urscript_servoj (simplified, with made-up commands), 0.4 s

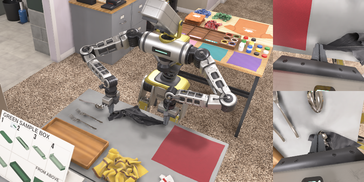R joints 68 45 -87 112 -109 84 -22, 384 -160 859, -1 0 -100, -100 2 1, 2. L joints 62 51 -90 132 62 -85 81, 288 155 852, 1 -2 -100, -1 -100 2, 2. Torso joints 432. Base. Camera 1433 566 1952, -71 -38 -59, -50 86 5
right: servoj([1.1851, 0.7840, -1.5122, 1.9538, -1.8968, 1.4730, -0.3778])
right: rq_move(250)
left: servoj([1.0761, 0.8932, -1.5631, 2.3055, 1.0821, -1.4760, 1.4187])
left: rq_move(251)
set_torso([0.432])
set_base([0.000, 0.000, 0.0000])

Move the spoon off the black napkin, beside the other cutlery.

right: servoj([1.1853, 0.7949, -1.5130, 1.9554, -1.8989, 1.4748, -0.3884])
right: rq_move(255)
left: servoj([1.0768, 0.8934, -1.5646, 2.3051, 1.0831, -1.4810, 1.4172])
left: rq_move(255)
set_base([0.000, 0.000, 0.0001])
